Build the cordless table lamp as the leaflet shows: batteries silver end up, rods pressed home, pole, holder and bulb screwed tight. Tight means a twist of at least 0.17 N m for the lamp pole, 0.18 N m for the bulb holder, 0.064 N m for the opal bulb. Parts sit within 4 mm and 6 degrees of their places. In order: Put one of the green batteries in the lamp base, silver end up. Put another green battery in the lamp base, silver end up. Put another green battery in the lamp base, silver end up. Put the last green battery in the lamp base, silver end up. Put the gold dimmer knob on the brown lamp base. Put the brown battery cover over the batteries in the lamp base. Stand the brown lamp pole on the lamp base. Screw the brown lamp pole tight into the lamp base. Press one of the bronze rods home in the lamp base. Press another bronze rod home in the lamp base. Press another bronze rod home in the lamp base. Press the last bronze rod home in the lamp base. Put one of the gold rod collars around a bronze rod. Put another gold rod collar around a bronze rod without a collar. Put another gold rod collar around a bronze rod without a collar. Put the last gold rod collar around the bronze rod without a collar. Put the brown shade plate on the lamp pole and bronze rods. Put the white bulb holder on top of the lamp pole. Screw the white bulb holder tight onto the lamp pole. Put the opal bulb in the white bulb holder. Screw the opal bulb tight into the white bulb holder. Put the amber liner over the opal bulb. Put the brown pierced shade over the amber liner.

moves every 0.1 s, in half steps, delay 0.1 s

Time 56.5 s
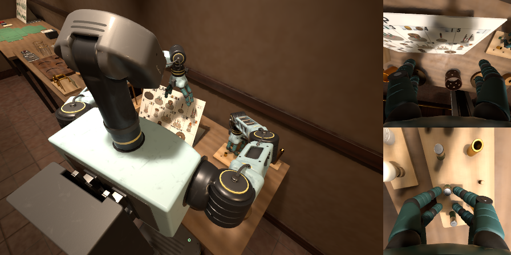C547 R567704400512598485423500436018t519483631i519517631m481517631r481483631e562616338 L486639433499600499587500451112t519566631i519434631m481434631r481566631e416602411

Rt500505500i500495500m500495500r500505500
Rt500505500i500495500m500495500r500505500
Rt500503498i500495497m500496498r500504498
Rt500506497i500489495m500492496r500508496
Rt500508496i500485493m500489495r500511495
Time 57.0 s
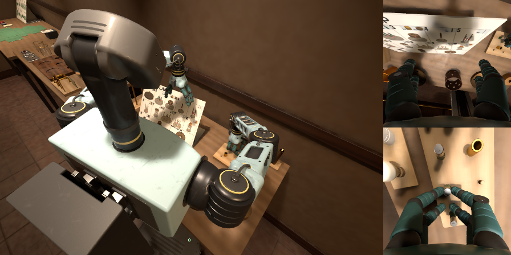C547 R567704400512598485423500436010t519487631i519514631m481510630r481490630e562616338 L486639433499600499587500451112t519566631i519434631m481434631r481566631e416602411

Rm500491496r500509496
R499488498t500509497i500485494m500492497r500508497
R499470498
R497444497
R496420493
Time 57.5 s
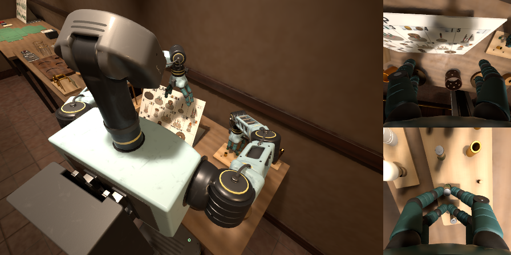C547 R567700400512598486423500436009t519488631i519512631m481506629r481494629e564614337 L486639433499600499587500451112t519566631i519434631m481434631r481566631e416602411

R480414480498502500500
R457428460498508500500
R433452438498514501500
R419474421500516502500
R409490411500518502500e528488472
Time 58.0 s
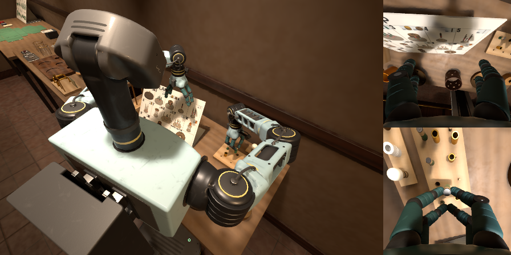C547 R558687392511598485420500441009t519488631i519512631m481506629r481494629e574606331 L486639433499600499587500451112t519566631i519434631m481434631r481566631e416602411

R405498410498518501500e521492476
R404500409498518501500
R404502409498518501500
R404502409498518501500
R404502407498520501500
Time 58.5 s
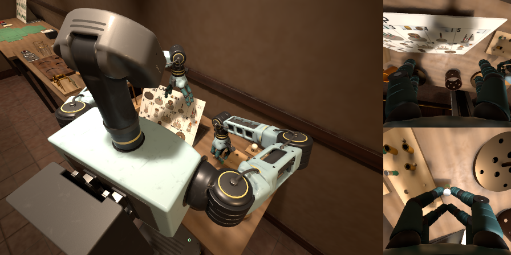C547 R537686373510598484413501451008t519488631i519512631m481506629r481494629e577605326 L486639433499600499587500451112t519566631i519434631m481434631r481566631e416602411

R404500407498520501500
R404500409498518501500
R410512415498516501500
R423532429498514501500e480532515
R445548449500512502500e480532513
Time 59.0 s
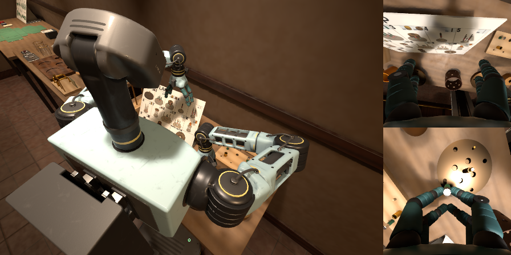C547 R518689356507598482407500463008t519488631i519512631m481506629r481494629e575609327 L486639433499600499587500451112t519566631i519434631m481434631r481566631e416602411

R468556471
R487546486
R495530495
R497514497
hold
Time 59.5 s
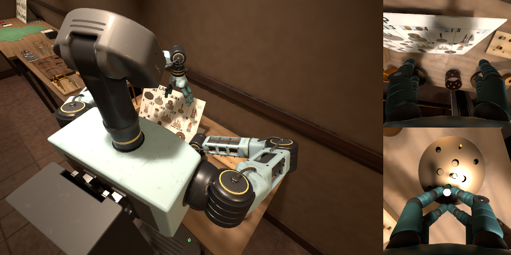C547 R514697352506598482406500466008t519488631i519512631m481506629r481494629e573614328 L486639433499600499587500451112t519566631i519434631m481434631r481566631e416602411

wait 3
R499500498
R496502499
R496506499
R496510499500500498500
R499512498
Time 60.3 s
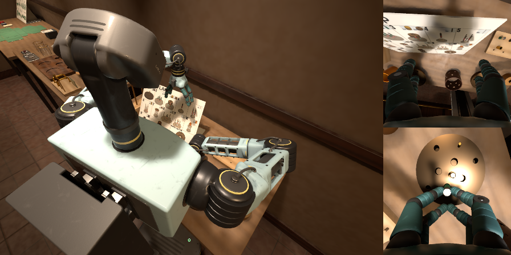C547 R513698353506598482406500466008t519488631i519512631m481506629r481494629e572615329 L486639433499600499587500451112t519566631i519434631m481434631r481566631e416602411

R500514498
R500514498
R500514498
R499514498
R499514498
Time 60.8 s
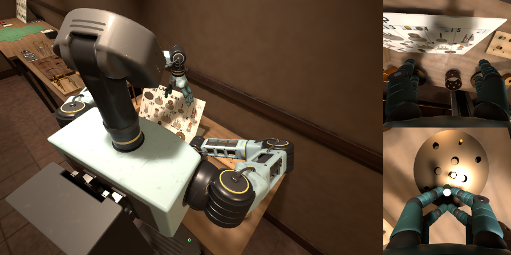C547 R513701352507598482406500466008t519488631i519512631m481506629r481494629e571616329 L486639433499600499587500451112t519566631i519434631m481434631r481566631e416602411

R499514498
R500512500
R500512500
hold
R500498498
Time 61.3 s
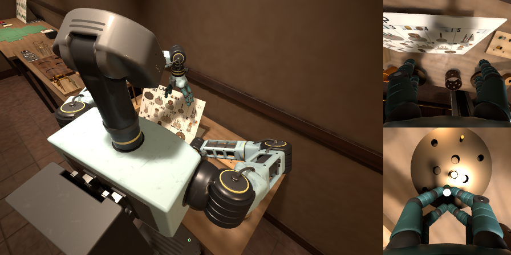C547 R513704353507598482406500466008t519488631i519512631m481506629r481494629e570618329 L486639432499600499587500451112t519566631i519434631m481434631r481566631e416602411

R500498498
hold
hold
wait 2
Rt500506498i500491497m500495498r500505498
Rt500501500i500498500m500499500r500501500
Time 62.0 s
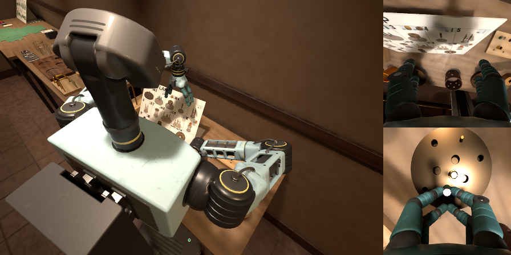C547 R513704353507598482406500466009t519488631i519513631m481507629r481494629e571618329 L486639433499600499587500451112t519566631i519434631m481434631r481566631e416602411

Rt500498500i500502500m500502500r500498500
Rt500496500i500504500m500504500r500496500
Rt500492499i500508499m500509500r500490500
Rt500493500i500508500m500510501r500489501
Ri500504500m500509501r500491501
Rm500506501r500494501
